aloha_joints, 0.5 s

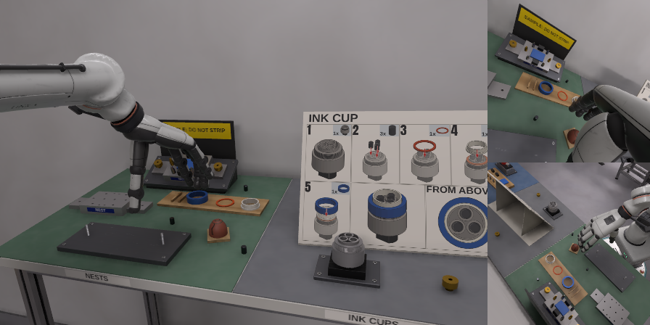R joints -16 -21 117 -28 56 6, 504 111 1007, 0 0 -100, 100 0 0, 136, tips 21 -16 175, 30 148 177, 6 149 178, -18 150 173, -40 147 146. Torso joints 342. Camera -6 -560 1350, 72 62 -33, 64 -77 -6
[-0.279, -0.364, 2.048, -0.486, 0.985, 0.112, 1.00, 0.021, -0.016, 0.175, 0.030, 0.148, 0.177, 0.006, 0.149, 0.178, -0.018, 0.150, 0.173, -0.040, 0.147, 0.146, 0.342]

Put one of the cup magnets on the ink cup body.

[-0.279, -0.363, 2.033, -0.489, 1.001, 0.104, 1.00, 0.021, -0.015, 0.175, 0.030, 0.148, 0.177, 0.006, 0.149, 0.178, -0.018, 0.150, 0.173, -0.040, 0.147, 0.146, 0.326]
